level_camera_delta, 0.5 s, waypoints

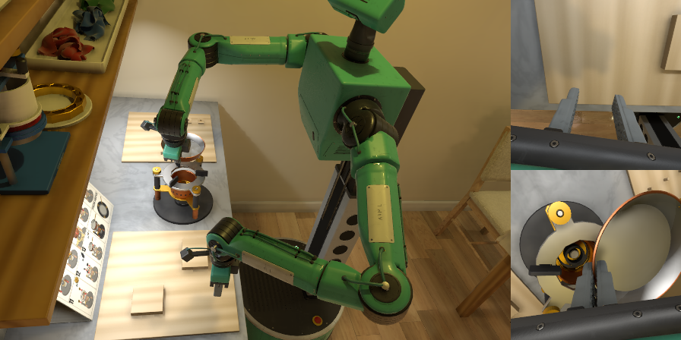R -142 806 958, 3 93 37, 10 -37 92, 4. L 30 914 568, 0 100 0, 2 0 100, 42. Base. Camera 1015, 9 65 76, 99 -14 0

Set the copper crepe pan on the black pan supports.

R504500446501510500496 L500500501 B500500500
